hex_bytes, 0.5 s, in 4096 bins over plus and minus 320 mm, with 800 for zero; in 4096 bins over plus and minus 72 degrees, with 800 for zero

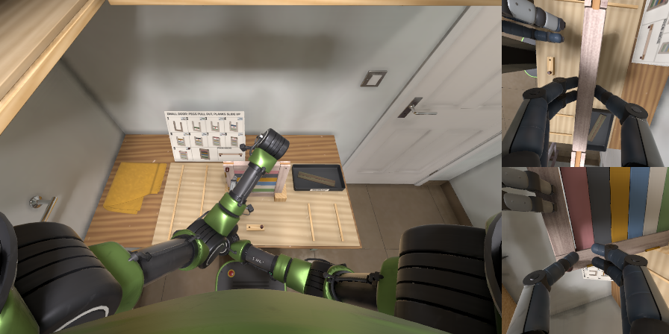R -65 747 355, 7 25 96, -6 97 -25, 18, tips 0 -18 145, 12 17 147, -12 16 147. L 22 712 415, -19 98 -5, -1 5 100, 16, tips 0 17 145, 12 -16 145, -12 -16 145. Base. Head 0 60. Camera 1042, 0 87 50, 100 0 0

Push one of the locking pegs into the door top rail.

8FE9B97D654E8D69BFD6F800800800800800800800800800800802801800800800FD5800800800800800800800800800800800800800800
